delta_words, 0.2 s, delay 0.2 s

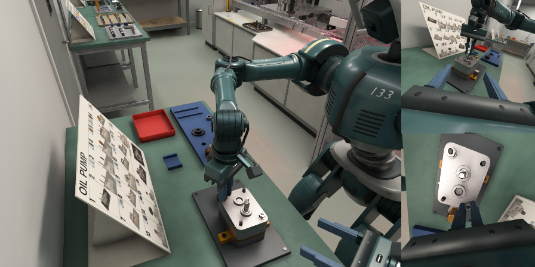R 52 527 486, 0 100 -1, -62 -1 -78, 12. L 222 493 333, -75 13 65, 66 1 75, 75. Base. Camera 631, -1 57 82, 100 2 0

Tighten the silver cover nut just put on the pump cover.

R right 0 cw 24 open 15 L right 0 tipaway 0 B500500500
